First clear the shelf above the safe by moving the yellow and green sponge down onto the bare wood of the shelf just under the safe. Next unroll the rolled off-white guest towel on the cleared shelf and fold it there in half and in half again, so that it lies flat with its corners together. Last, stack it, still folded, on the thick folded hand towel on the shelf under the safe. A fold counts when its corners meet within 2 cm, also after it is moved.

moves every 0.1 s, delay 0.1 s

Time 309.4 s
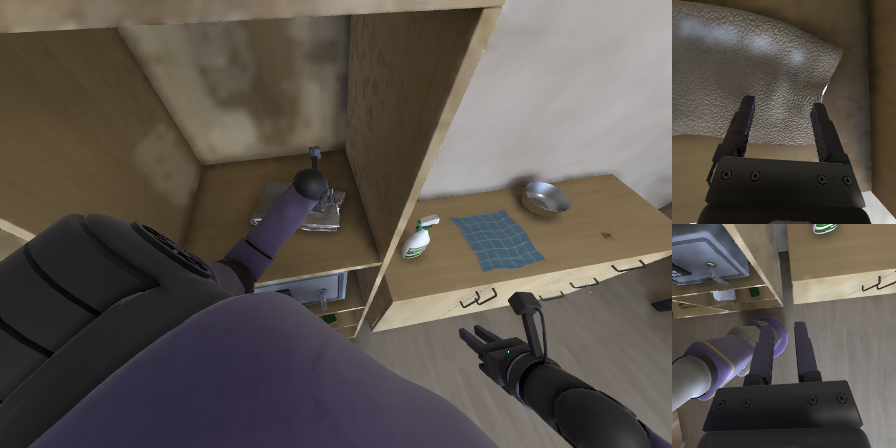C555 R560614267489579560598500518020e588551194 L486617349504586551600500492054e453586278 E535555

hold
hold
hold
hold
L506499503503502500487
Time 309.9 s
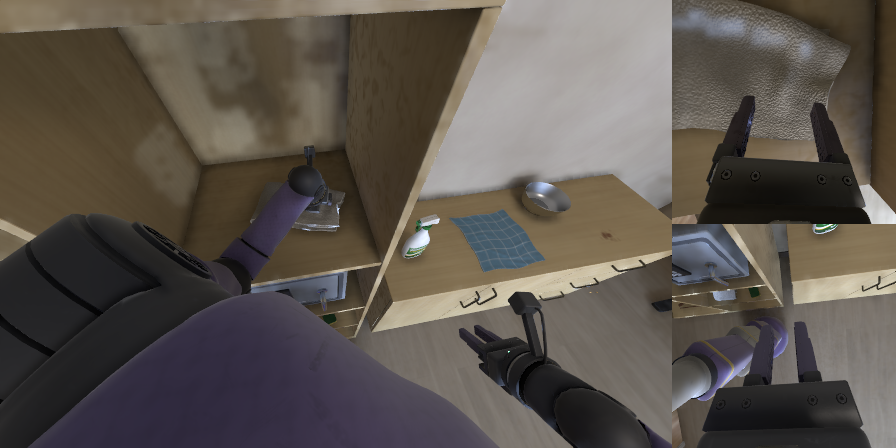C555 R560614267489579560598500518020e587551194 L485616348504587550600499493054e452586278 E535555

L513499508506504499475
L516499510508505499500
L516499510508506499465e509501502
L515499509508506499500e509501502
L515499509508506498484e508500502
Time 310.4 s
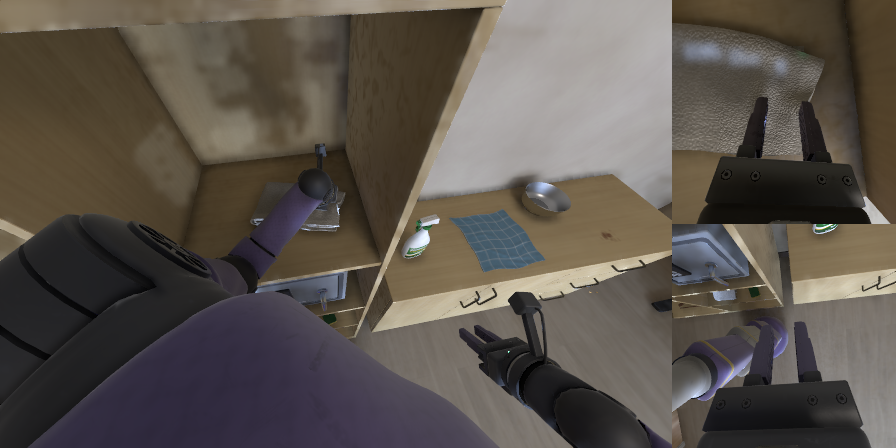C555 R560614267489579560598500518020e588551194 L491616352508582557599499487030e455586279 E535555

L514500508508505498500
L512501507507504499495
L509505506505504499500
L507510504504503499500
L503514501
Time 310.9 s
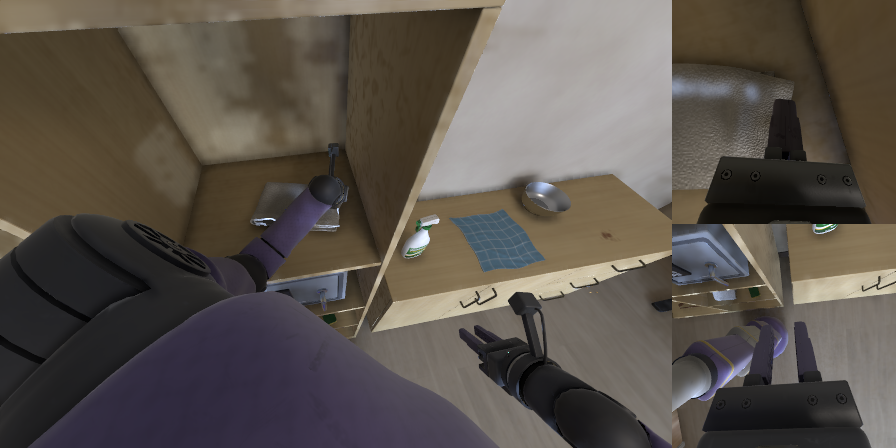C555 R559614267489579560598500518020e587551194 L500618358516573567597500476000e458586280 E535555

L500517499
L499519499
L499517499
L499510498
hold
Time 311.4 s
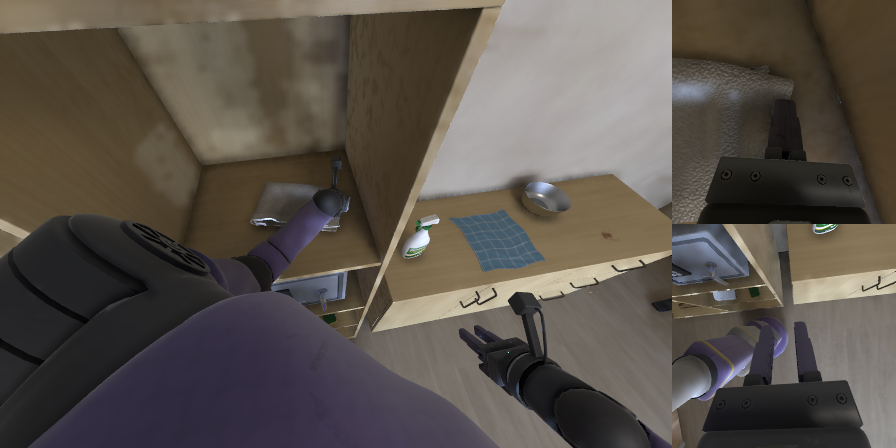C555 R559614267489579560598500518020e587551194 L501627359517571568597500475000e461587280 E535555

L499500499500501500500
L499500499
hold
hold
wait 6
L498500502
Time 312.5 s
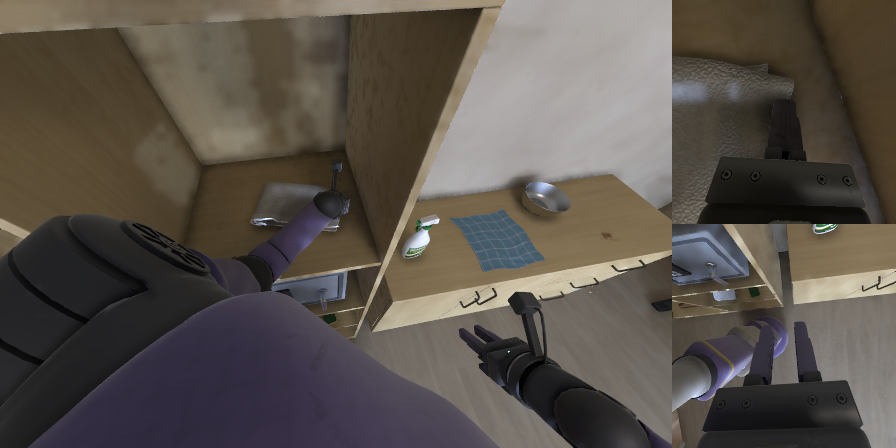C555 R560614267489579560598500518020e587551195 L501628359518571568597500475000e461587280 E535555

L498500504
L498500505
L498500506
L498500506
L498500506
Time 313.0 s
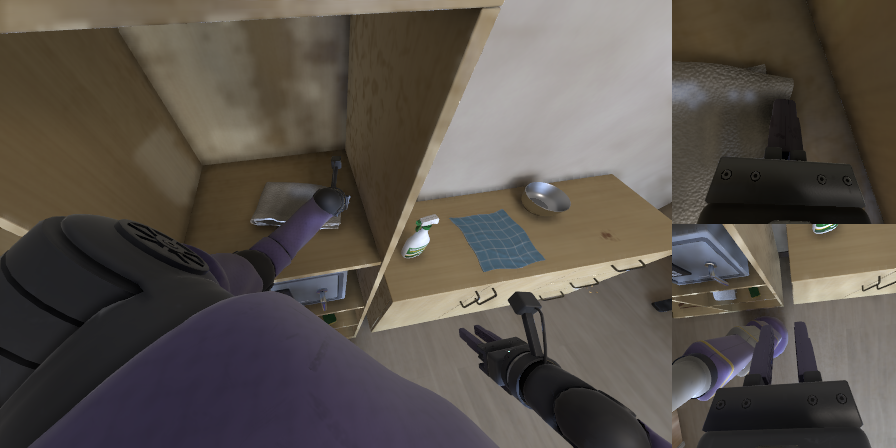C555 R560614267489579560598500518020e587551195 L501628361518571568597500475000e461586282 E535555

L497501505
L497500505500499499500
L498500503
L498500501500500500500
hold
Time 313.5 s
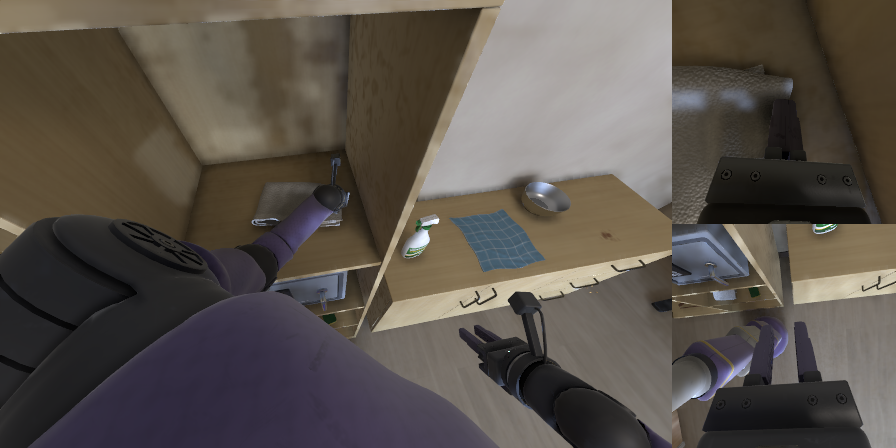C555 R560614267489579560598500518020e587551195 L501628364518571568597500475000e462585284 E535555

hold
L498492500
L498484499499499500515e494497505
L497480498497496501500
L496480498495493501536
L496480497493490501500
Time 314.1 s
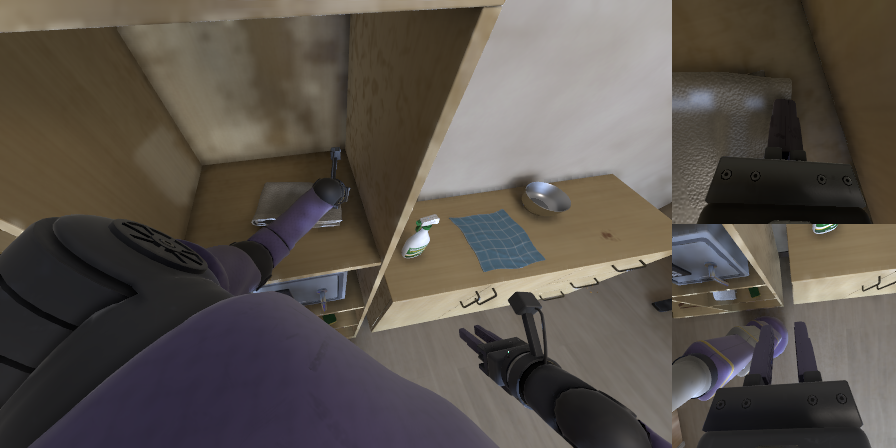C555 R559614267489579560598500518020e587551194 L500624364516572568597500477000e460584285 E535555

L496481496492488502500
L498488497495492501500
hold
hold
hold
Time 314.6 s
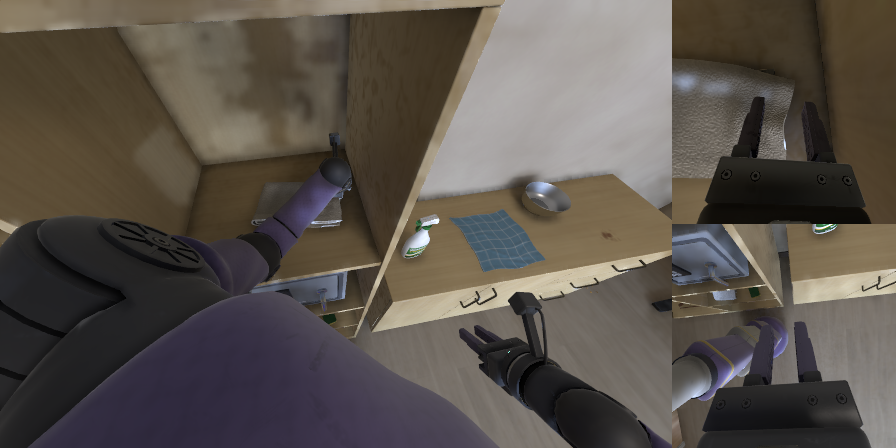C555 R559614267489579560598500518020e587551194 L499615363505579561600500492036e463582288 E535555

L498499499
hold
L498499499
hold
hold
L502502500504506502497
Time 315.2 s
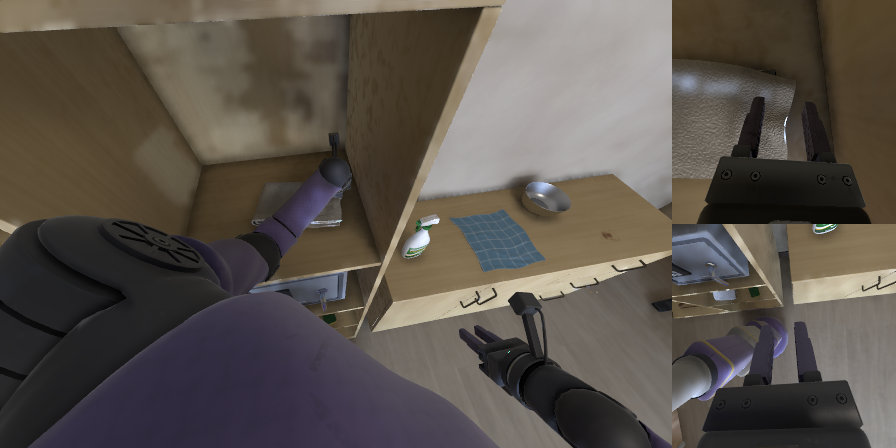C555 R559614267489579560598500518020e587551194 L499615363505579561600500492036e463582288 E535555

L505506501508512503493
L506507501509514503500
L506507501508514503500
L505508501507512502500
L504510501506509502500
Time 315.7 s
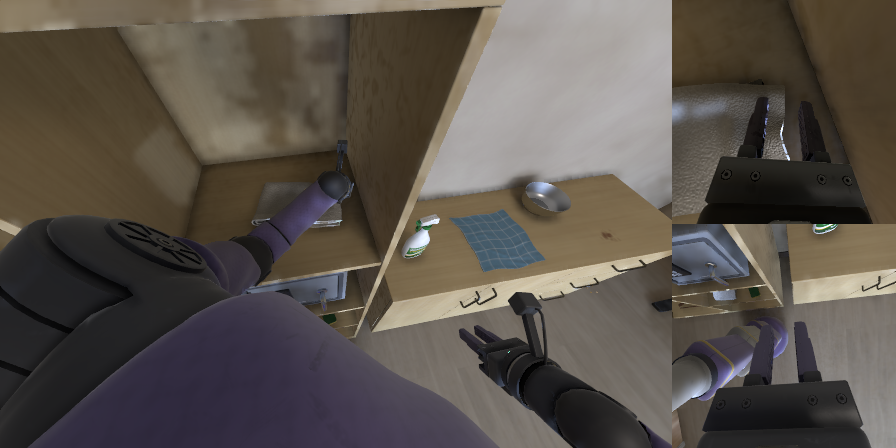C555 R559614267489579560598500518020e587551194 L502619364515570569595508471029e460583287 E535555

L502513500503505501500e500497504
L500514499501502500497
L499515498500501500497
L499514498500500500497
L499507498
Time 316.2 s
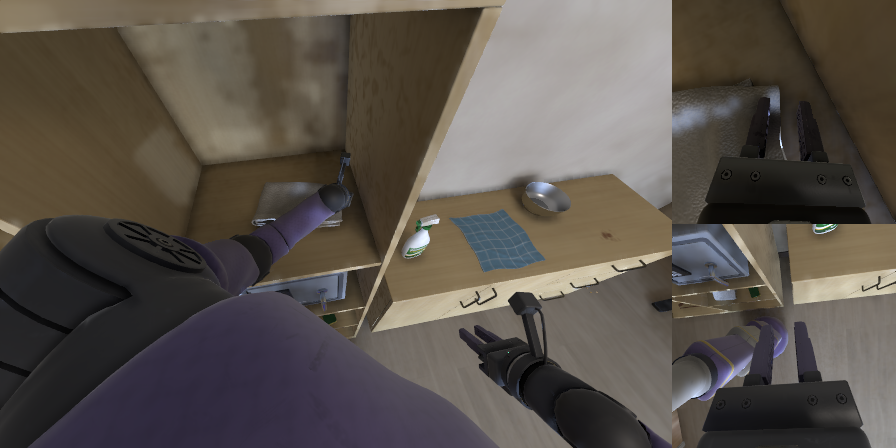C555 R559614267489579560598500518020e587551194 L503627365519568571593511465026e460583287 E535555

L499501498
hold
L499500499
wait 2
L498500499499500499496
L498500499499500499492
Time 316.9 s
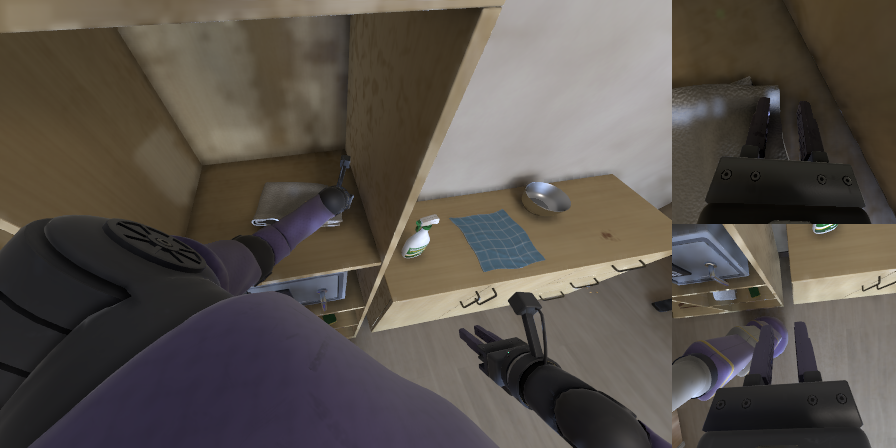C555 R559614267489579560598500518020e587551194 L503628365519568571593511465026e461583287 E535555

L497501500
L497501500500500500495
hold
L498501499500500499494
L497501499
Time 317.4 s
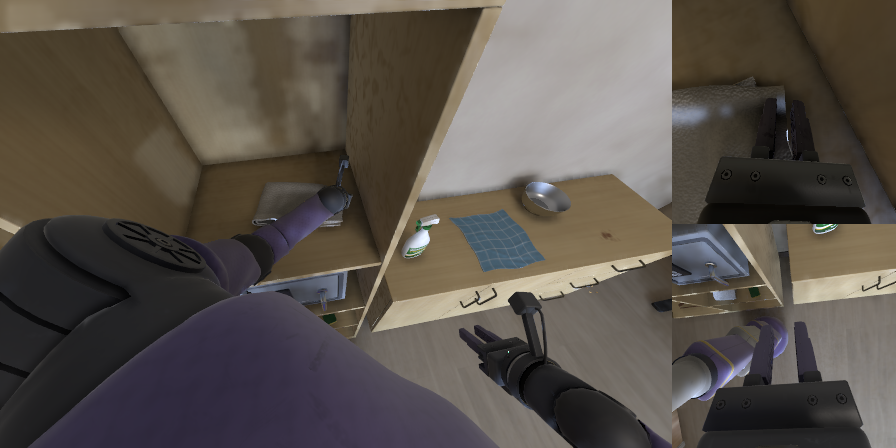C555 R560614267489579560598500518020e588551195 L503629365519568571593510465008e461583287 E535555

L497501499499500500497
L497501499
L496501500
L496501500
L496501500
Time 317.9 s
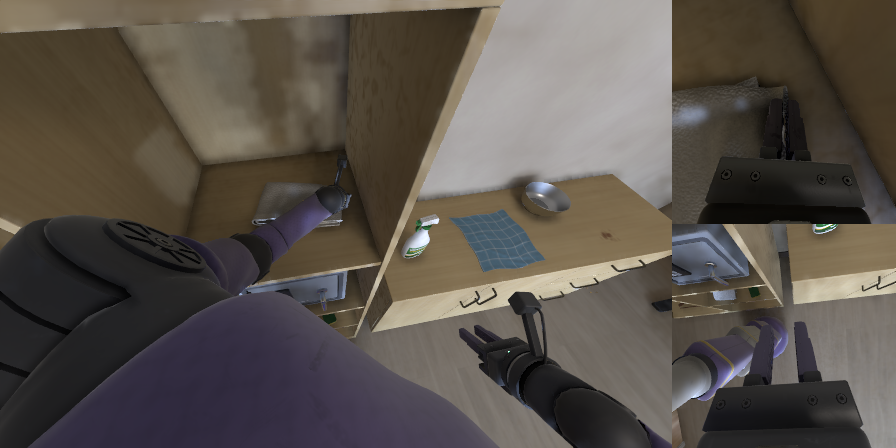C555 R559614267489579560598500518020e587551195 L502629366520568571593510465004e460582288 E535555

L496500500500500500490
L497499499
L498499499
L498498499
L498497499
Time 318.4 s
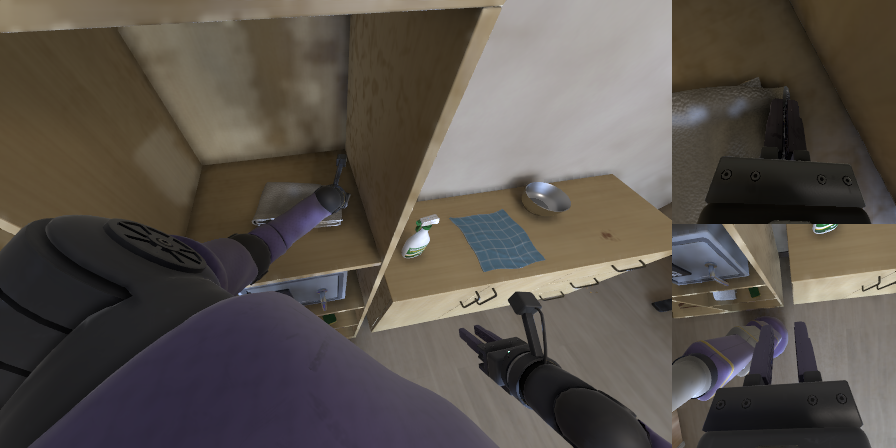C555 R559614267489579560598500518020e587551194 L502628365520568571593510465002e460582287 E535555

hold
L499498499
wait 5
L500500498
hold
L500499498
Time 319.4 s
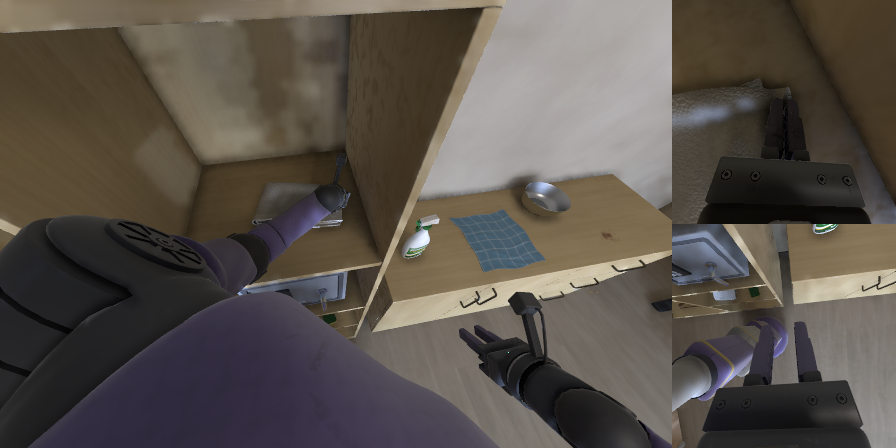C555 R559614267489579560598500518020e588551194 L501628365520568571593510465002e459582287 E535555

hold
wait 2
L498494499499499500500
L497490499498497500500
L496489500498496499500
L495489502499495499500
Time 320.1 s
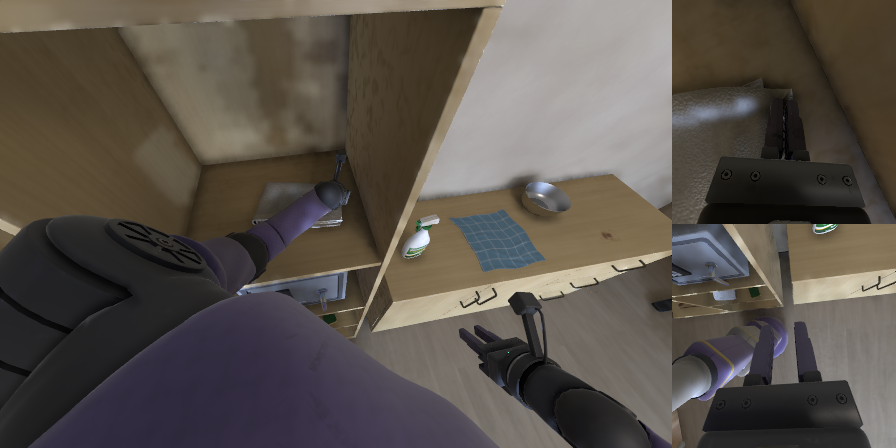C555 R559614267489579560598500518020e587551194 L501625365518569570594509467002e459582288 E535555

L494490504499493499500
L494492505498492499500
L493493506498491499500
L493493506498492499500
L496495503499495500500
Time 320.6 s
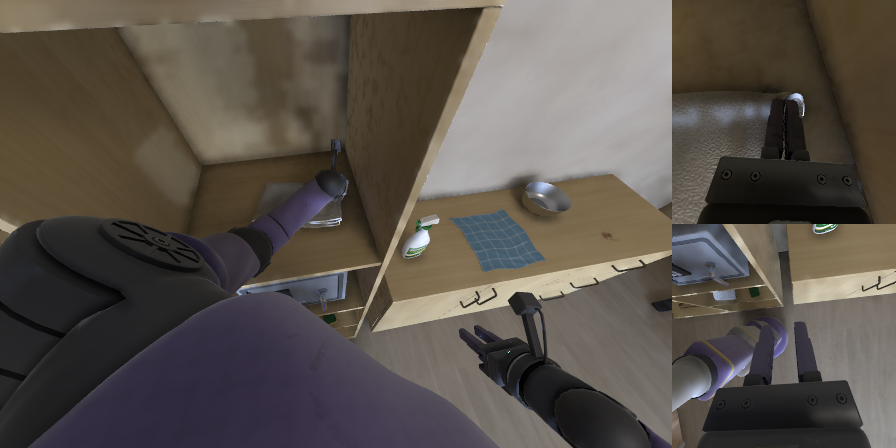C555 R559614267489579560598500518020e587551194 L498620369510571569598506481002e460581289 E535555

hold
hold
hold
L497496500500499499500
L496493501500497499500
